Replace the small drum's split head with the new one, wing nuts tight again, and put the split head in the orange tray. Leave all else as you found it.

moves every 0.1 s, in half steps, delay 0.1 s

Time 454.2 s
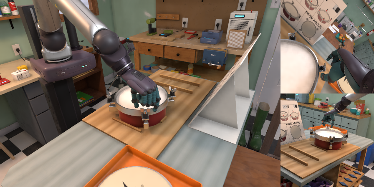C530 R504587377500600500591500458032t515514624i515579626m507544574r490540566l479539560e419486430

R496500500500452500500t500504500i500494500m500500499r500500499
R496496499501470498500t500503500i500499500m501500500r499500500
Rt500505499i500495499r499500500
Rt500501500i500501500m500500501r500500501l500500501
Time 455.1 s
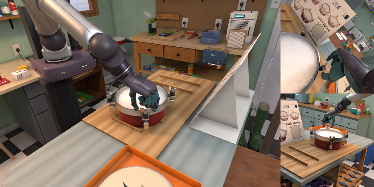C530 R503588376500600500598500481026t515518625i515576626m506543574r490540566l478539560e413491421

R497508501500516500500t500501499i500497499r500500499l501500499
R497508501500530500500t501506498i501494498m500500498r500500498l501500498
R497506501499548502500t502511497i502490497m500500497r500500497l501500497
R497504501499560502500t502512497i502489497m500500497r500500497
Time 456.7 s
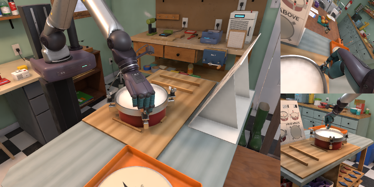C530 R503590376500600501553501415002t516535623i516560624m507544563r490541557l478541551e444485455

R496498499500522500500t501503500i500498500m500500502r500500501
R497500501500522500500t501504499
R497500501498522499500m500500502r500500501l501500501
R497500501498520499500
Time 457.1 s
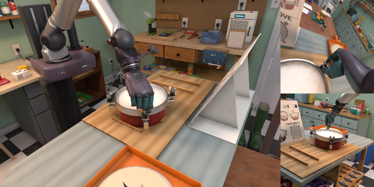C530 R503590376500600501542501409003t517534624i516560625m507544564r490542558l478541552e448487460

R498500499499520502500i500497499
R498500499500520500500t500503500i500498500m500500501r500500501
R500500500500522500500t500502500i500499500l500499501
R497500501500522500500m500500502r500499502l500499502
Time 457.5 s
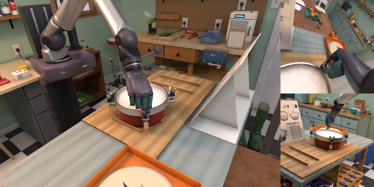C530 R503590376500600500531500405003t516534624i516560625m507544566r490542558l479541553e453490465

R497498501500522500500t500501500
R498498499500520500500i500500499m500500503r500499502l501500502
R498498499500520500500t500500499r500500502
Rt500500499i500501500m499500503r500500502l500499502
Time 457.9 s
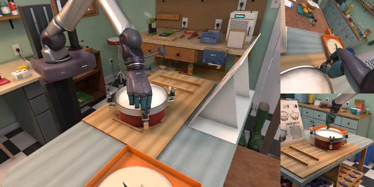C530 R503590376500600500519501402003t516534624i516560625m507544568r490541561l478540555e457494469

Ri500500501r500500502
Rt500504500i501496500
Rt500508498i501491497m500500499r500500499l501501499
Rt499498501i499502500m500500502r500500502l501500502
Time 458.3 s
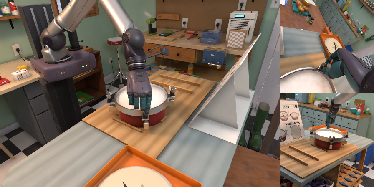C530 R503590376500600500513501401004t516534624i516560625m506544571r490541563l478539557e459495471

Rt499496501l500500502
Ri499504501
Rm500500502r500500502l500500502
Rt500499500i500501500l501500501
Ri500499500
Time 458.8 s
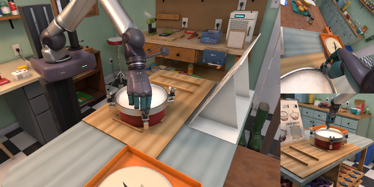C530 R503590376500600500513500401007t515532624i515563626m506544574r490541566l478539560e459495471

R496500500500498500500i500499500
R496500500500494500500
R494500500498492499500
R494500500499498497500
R494500498501506498500
